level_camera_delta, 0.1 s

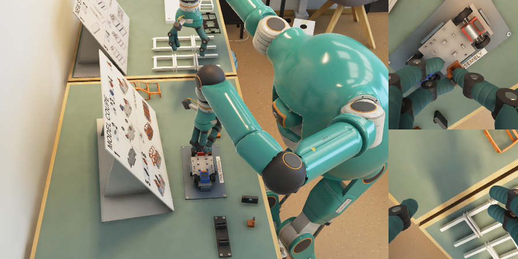R -10 830 1316, 0 100 -1, -90 0 44, 78, tips 0 -48 145, 12 47 146, -12 47 146. L 45 901 931, 0 100 3, 63 -3 77, 2, tips 0 8 145, 12 -18 147, -12 -5 143. Base. Camera 1002, 1 67 74, 100 -1 0

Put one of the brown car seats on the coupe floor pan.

R497501497500500500500t500499500i500500500m500500500 L497502497500500500498t500493496i500500499m500512494 B494497501
